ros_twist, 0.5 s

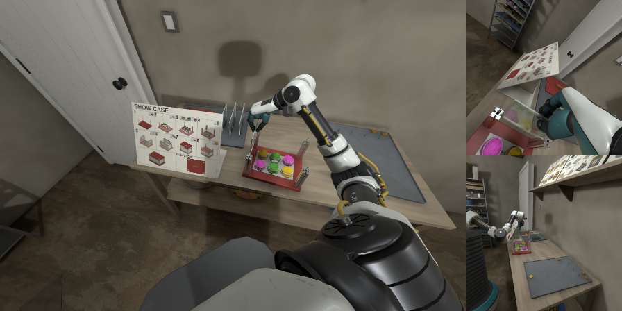R 484 -356 224, 7 4 -100, 73 68 8, 0, tips 16 39 124, 24 53 126, 7 54 126, -10 42 58, -22 41 53. Base. Camera 76 -41 637, 58 -30 -76, -45 -89 1

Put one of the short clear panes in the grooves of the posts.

twist: {linear: {x: 0.000, y: 0.002, z: -0.133}, angular: {x: -0.01, y: -0.01, z: -0.02}}
gripper: {position: 0.000}
thumb: {thumb_x: 0.000, thumb_y: 0.000, thumb_z: 0.000}
index: {index_x: 0.000, index_y: 0.002, index_z: 0.001}
middle: {middle_x: -0.001, middle_y: -0.002, middle_z: -0.001}
ring: {ring_x: 0.000, ring_y: 0.000, ring_z: 0.000}
little: {little_x: 0.000, little_y: 0.000, little_z: 0.000}
cmd_vel: {linear: {x: 0.000, y: 0.000}, angular: {z: 0.000}}
